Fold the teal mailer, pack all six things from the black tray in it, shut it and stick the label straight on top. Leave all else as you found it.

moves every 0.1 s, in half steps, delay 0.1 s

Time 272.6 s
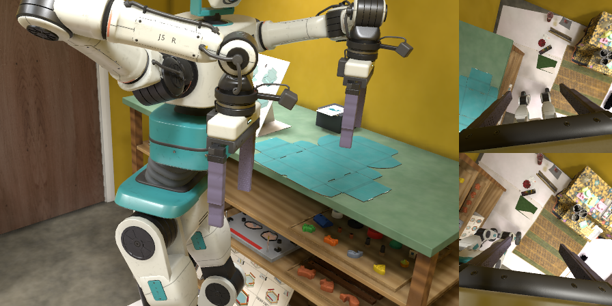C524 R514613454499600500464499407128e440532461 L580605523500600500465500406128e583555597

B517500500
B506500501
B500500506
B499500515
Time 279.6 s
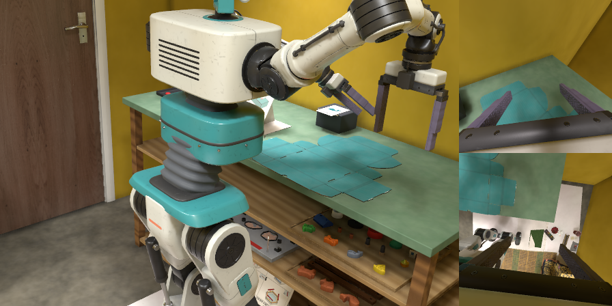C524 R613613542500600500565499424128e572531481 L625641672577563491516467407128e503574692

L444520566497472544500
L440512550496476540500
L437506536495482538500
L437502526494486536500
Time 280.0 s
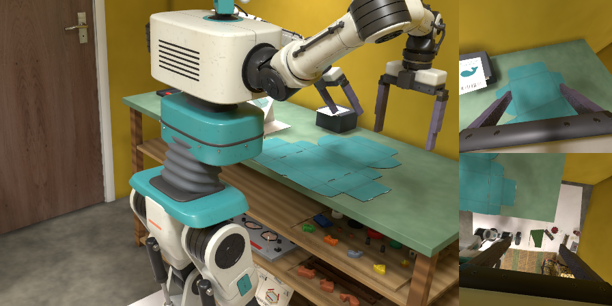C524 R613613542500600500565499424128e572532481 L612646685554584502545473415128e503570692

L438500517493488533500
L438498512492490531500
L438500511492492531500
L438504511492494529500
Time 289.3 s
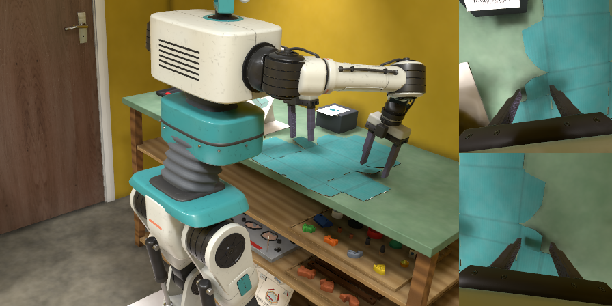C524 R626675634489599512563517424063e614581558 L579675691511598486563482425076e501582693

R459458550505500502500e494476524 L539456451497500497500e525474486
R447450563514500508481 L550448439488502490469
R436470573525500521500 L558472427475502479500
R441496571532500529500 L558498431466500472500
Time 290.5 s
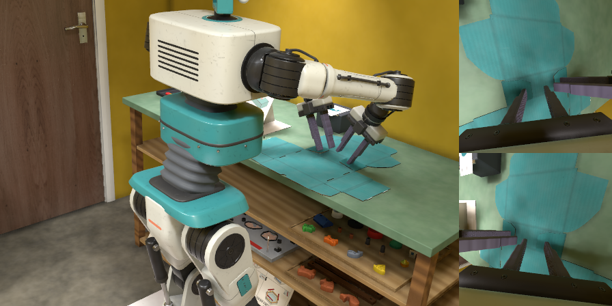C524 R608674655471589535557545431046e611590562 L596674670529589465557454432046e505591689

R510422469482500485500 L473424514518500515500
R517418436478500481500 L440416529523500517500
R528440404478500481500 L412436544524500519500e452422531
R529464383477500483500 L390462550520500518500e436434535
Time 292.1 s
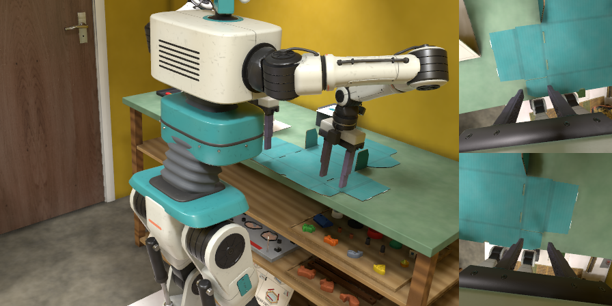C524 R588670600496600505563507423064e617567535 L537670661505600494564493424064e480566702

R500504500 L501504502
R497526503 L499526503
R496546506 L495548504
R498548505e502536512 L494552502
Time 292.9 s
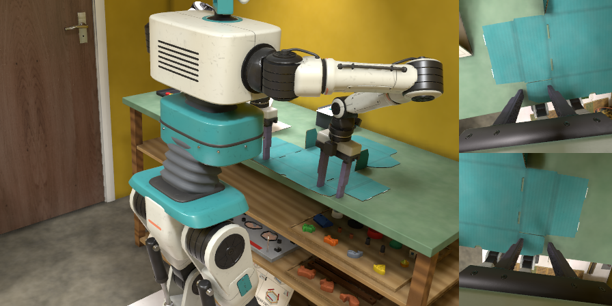C524 R587680601497600504563505423065e617575538 L537680661504600496564495424065e483572702

R479506523 L520504473
R484500519 L514500480
R488494513 L508494486
R489486511506498504500 L507486489
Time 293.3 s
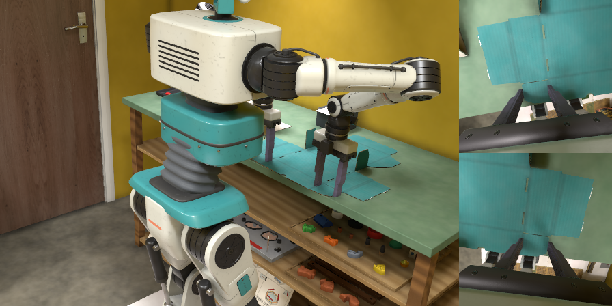C524 R585680603497600502563504422065e617576542 L539680659503600496564496423065e487572701

R490476512 L508476488
R490470512 L511470485
R487468518 L515468484
R484468521 L518468478
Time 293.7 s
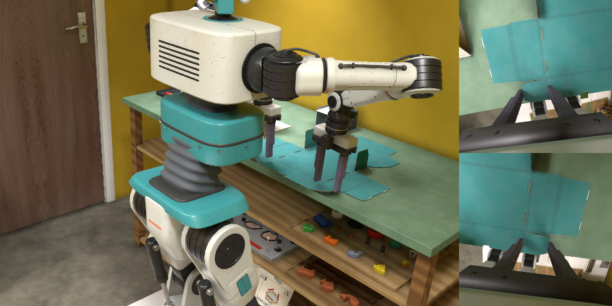C524 R585675603497600503563504423065e617574541 L539675658503600496564495424066e485570701

R482468526 L521470475
R478472527 L524474472
R479478525506500504510 L522478474494502496510e512488493
R496488506509500507500e500492478 L507486491491502493500e481492505
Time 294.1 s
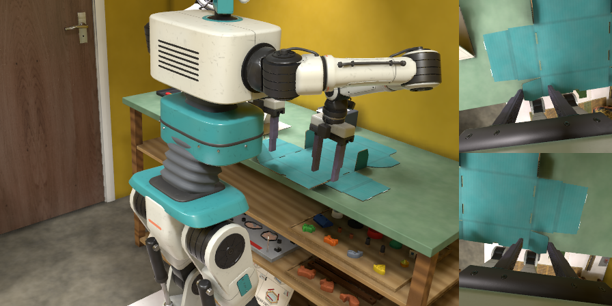C524 R582668606498600503563503423065e617571543 L541668655502600497565496424066e487567700

R513498482512500508500 L489498515488500490500e441504520
R526512467512500508500 L474514533488500490500e424514524
R525526465512500510500 L471526532489500489500
R516542479509500507500 L482538520493500492500
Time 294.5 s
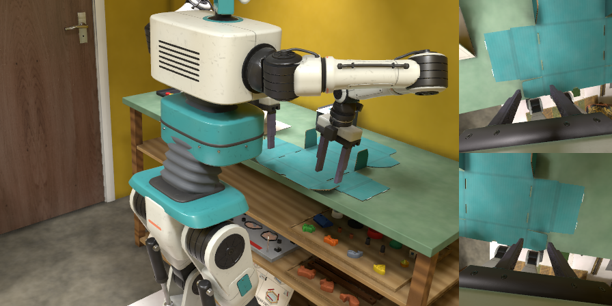C524 R585669602492599510563512423064e617570534 L538669659508599490564487424076e479567703

R503544497504500505500 L499542503495500498488
R484516519501500502492 L517518483497500499500
R469482537502500499500 L532484465
R461456549505500502500 L539456451497500497500
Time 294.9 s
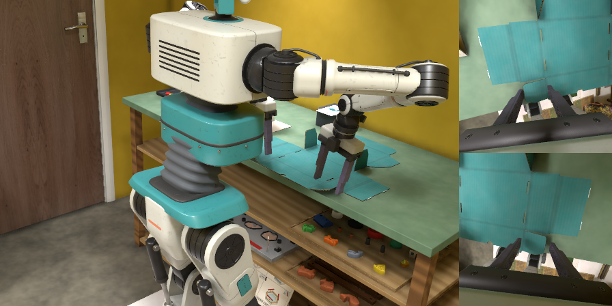C524 R584674603489599513562517424074e617575530 L539674658511598486563482425064e475572704

R449446564512498510479 L552446438488500490480e527484492
R446470567523500521500 L555470437475500479500e506506498
R444496568534500528500 L556498434466500472500
R451528557531500525500e499544496 L547530442471500474500
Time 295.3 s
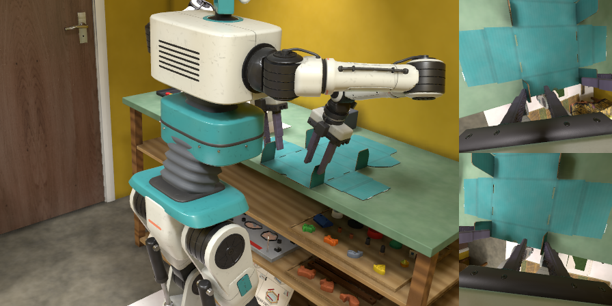C524 R574666616480595524560531427045e617574536 L550667646520595475561468428047e481570702

R463550544521500516500 L535552457481500484500
R481546524510500509500 L519546476490500491500
R494526507503500503500 L505526492497500497500
R500512500 L501516497
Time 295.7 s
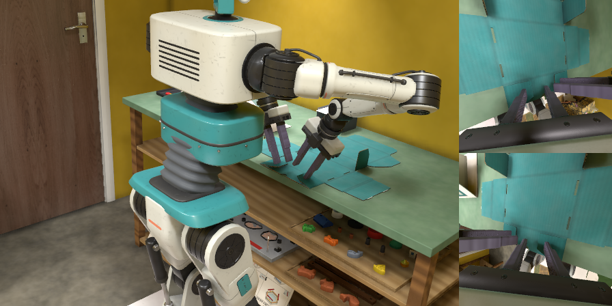C524 R568674624470589535556546432045e617583537 L556674638530589464557453432047e482580702

R500506500 L499510498
R501478497492500496500 L499480496504500505500
R508446493486500490519 L496446501512500510518
R537426480481500484500 L491420538519500516500
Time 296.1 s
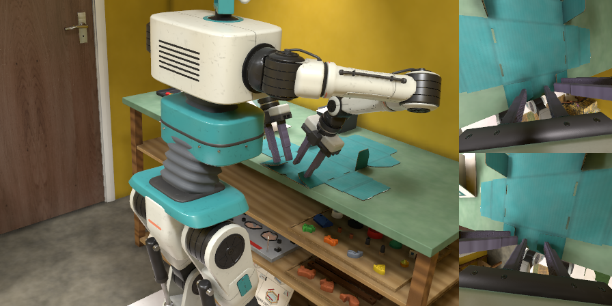C524 R568671623473591532557542430045e617582538 L556671638527590467558457431047e483579702

R572426464477500479500e499430492 L480420578522500519500e491424499
R600442454475500479500e499440479 L473442610523500521500e477434500
R619462447476500481500e497462469 L467466630522500519500
R628488448480500486500e497482465 L470490635519502516500
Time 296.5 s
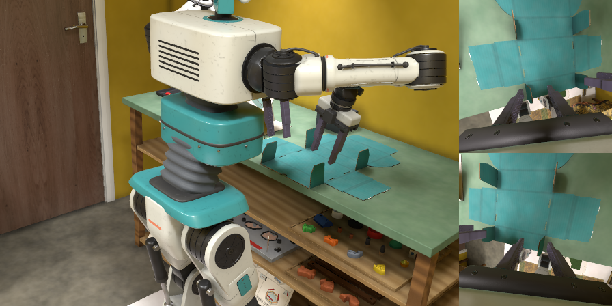C524 R588656614488598515562519424064e617567534 L550656660513598485563480425064e479563702

R629512452485500489500e498496471 L476512635516500513500
R624538456488500490500 L478536630512500510500
R611556460490500491500 L480554617509500507500
R572564471 L483564575506500504500
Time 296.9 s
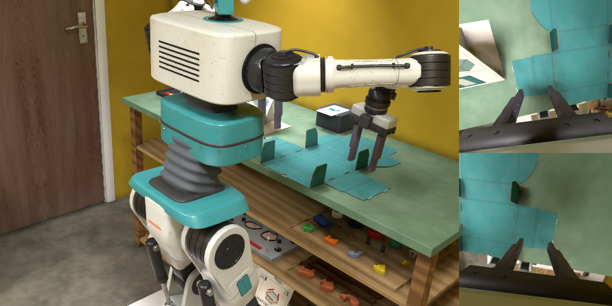C524 R612661605494600506563509423064e616568530 L546661685506600492564491424064e474565703

R535560485 L487560535
R512538493 L493536511
L499512503
hold
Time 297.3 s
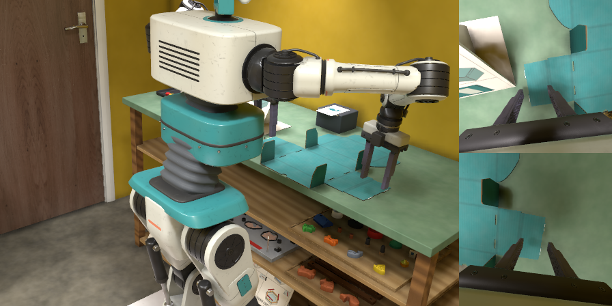C524 R619671602495600505563507423064e617573530 L544671692504600494564493423064e473571704

R500500500
R500504500 L501504502
R503522503 L503524503
R507542506 L504544505500498500500e518516497
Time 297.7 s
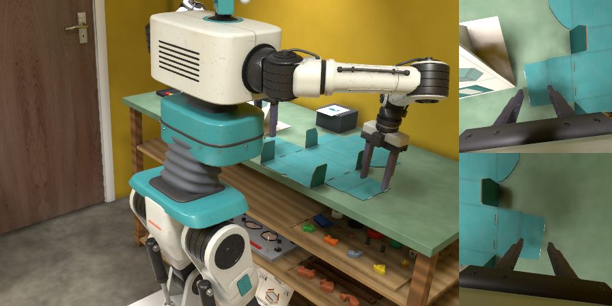C524 R620673602496600505563507423064e617574530 L544673692505600494564493423064e474572704

R505546507500498500500 L501546504
R502536506 L501536502
R495518508 L504520494
R488510513e501502519 L510512488
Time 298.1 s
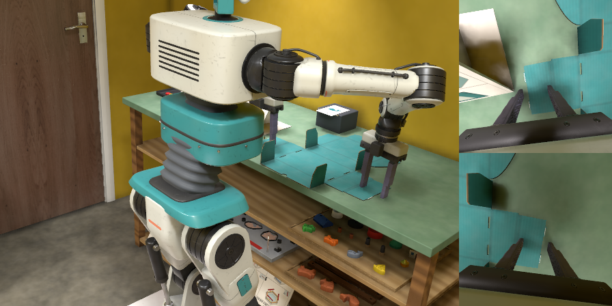C524 R620679603496600505564506423064e617577533 L544679693504600495565493424064e477575704

R482508520e501496519 L516510481
R478506526e500502517 L521508475
R480500520 L519502478
R487494511 L515494484
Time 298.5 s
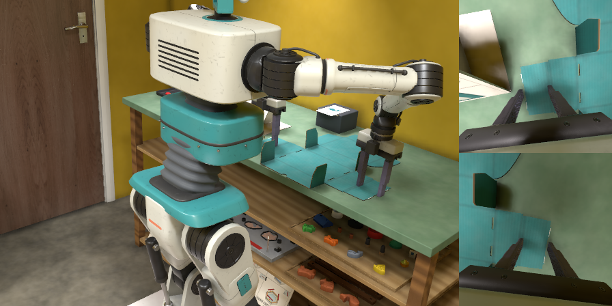C524 R618680606497600504564505423065e617576537 L547680690503600496565495424065e480574703

R491488505 L511488489
R493482509 L511482489
R492480512 L510482488
R490482512 L510482488
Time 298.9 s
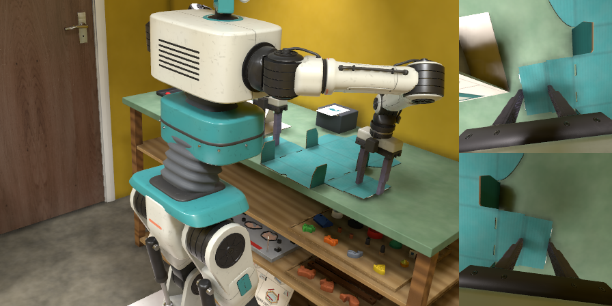C524 R618677606497600503564505423065e617575536 L547677690503600496565495424066e480573703

R489482515 L511482485
R485480518 L515482482
R482478522 L518480478
R479476525 L521476475
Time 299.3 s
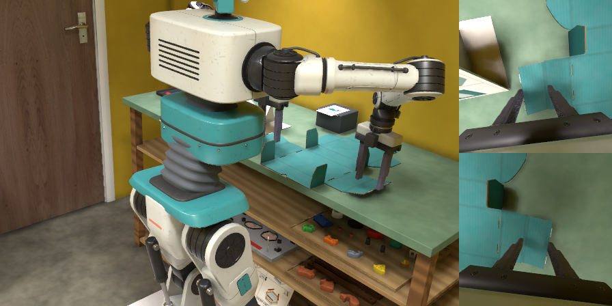C524 R617673607498600503564504423066e617574537 L548673689503600497565496424066e480571703

R475474531 L527474469
R472476534 L530476465
R467480538 L532480460
R466486540 L533486458
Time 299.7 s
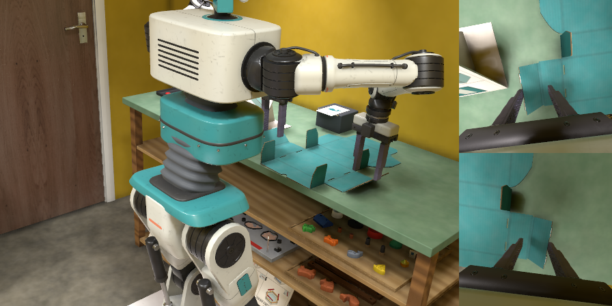C524 R614667610498600502563503423066e617571538 L550668686502600498565497424067e482569702

R467496538 L532496460
R474502529 L525502469
R494494500 L504498492
R507476472506498504477e500484455 L482486513494502496540
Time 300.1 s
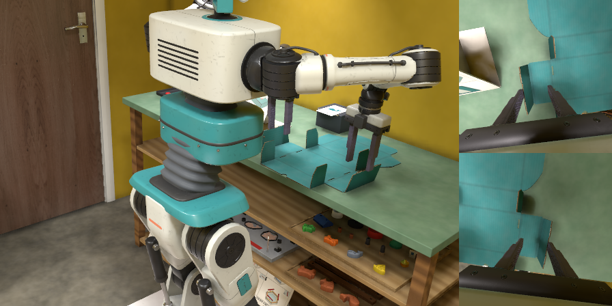C524 R610663615498600503564504423064e617570543 L555664681503600497565496424065e486567701

R478444463507500497500 L478452500496506495540e462474508
R433424470509500490500 L488424473499512496540e477456500
R403456474513502478500 L499446468500532496540e490468497
R391500477518502468500 L508480482502550495524
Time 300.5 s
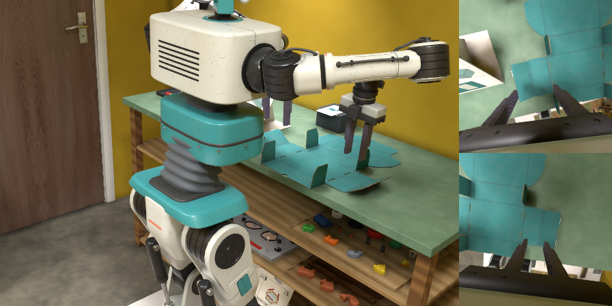C524 R602652608503600509564505423042e616563533 L551653679505600495558493419103e480562702

R383518480521500464500 L513496489504558494500
R389520482520500467500 L512500487506560493500
R425530494515502477500 L514502486506560493500
R467540504511502489500 L518502485506560493500
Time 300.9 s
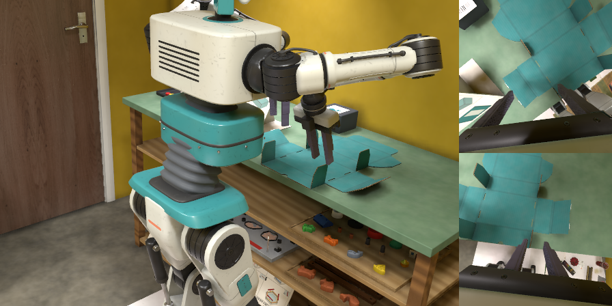C524 R577656604528593523565499424042e616564544 L554652676508600496518495402118e480562701

R491530505 L520504484506560493500e516502496
L520504484506560493500e516502496
R500500500500500500500 L518506485504560494500e512506498
R500500500 L518506485504558494500e512510498
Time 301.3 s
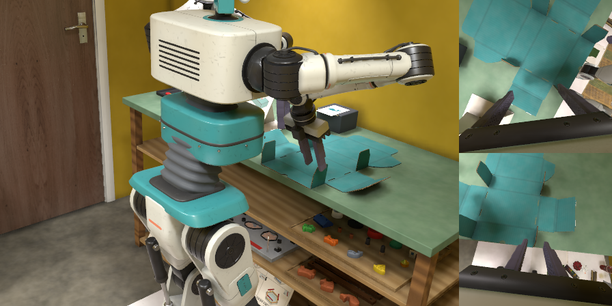C524 R575661605531591526564500423042e615570553 L558652672511599496472499404118e483563701

L519504482506558493500e510508498
L517502483506556493500e513502495
L513502489504544494500
L508502493503530497500
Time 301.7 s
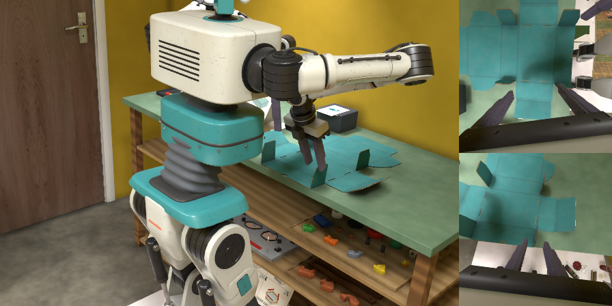C524 R575661605531591526564500423042e615570553 L561653669513599495435505425118e486564700

L505502496501522497500
L503502497501516497500
L502500499
hold
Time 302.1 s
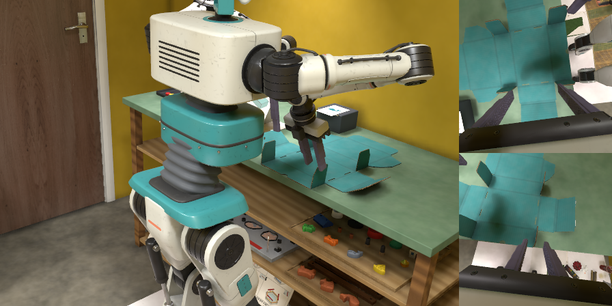C524 R575661605531591526564500423042e615570552 L562654668514599494424507436118e487565700

hold
R505524509504500494500
R513546517508500488500
R513550518507500491500
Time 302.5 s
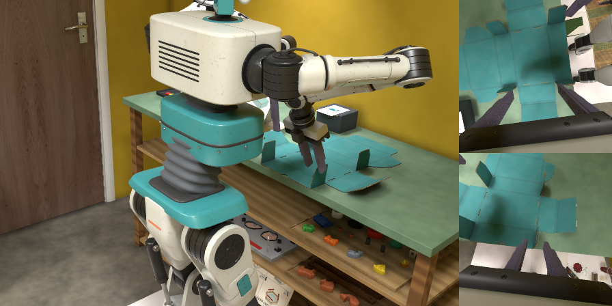C524 R576664606534590528564500423042e615572554 L562654668514599494424507435118e487565700

R513542517503500497460e497522514
R508524510500500500460e498506507
R501508504500500500460
hold
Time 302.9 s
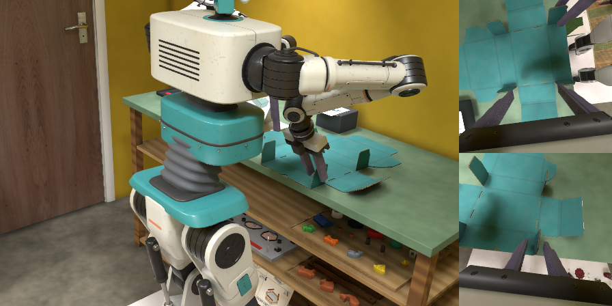C524 R579671609536588529564499423042e614578557 L563654668514599494424507435118e487565700

R500500500500500500464
hold
R503498501497500503500
R508494504484500519500
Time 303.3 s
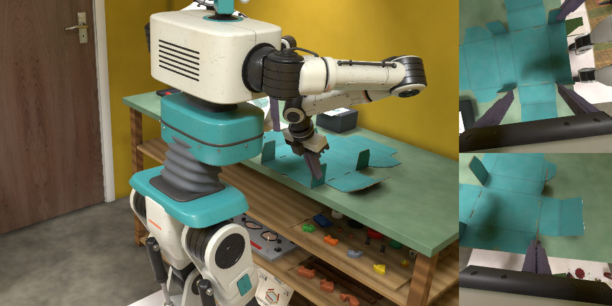C524 R578671609536588529564499423001e614578558 L563654668514599494424507435118e487565700

R514490510468500535500
R519488512462502546500e508470463 Le500502500
R520490514459502551500e503498480 Le502502499
R521494516456502553500e497514514 Le500500500
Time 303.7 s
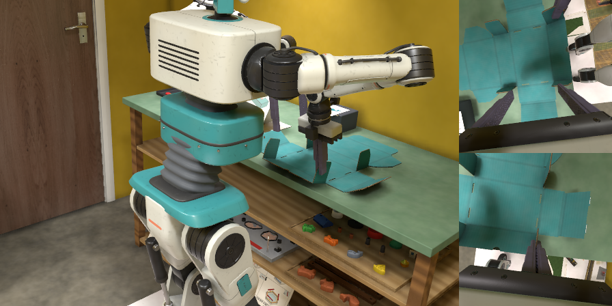C524 R582669611511599507564499423001e615571551 L562654668514599494424507435118e487565700

R520498520457502550500
R520504518460502547500
R519508516465500543500
R516510513469500537500 L502500499
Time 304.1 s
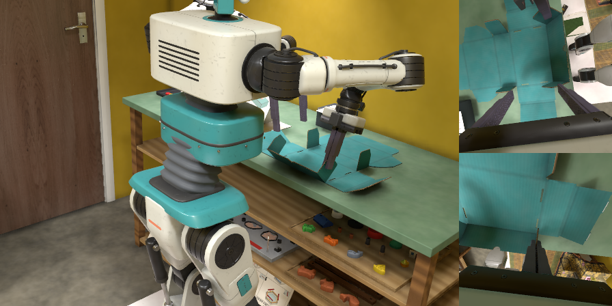C524 R586667615472593476564499423001e614576559 L562654668514599494424507435118e487565700

R512512510474500529500e464544575
R512512508478500526500e456538576
R507510506485498518500e463532555
hold
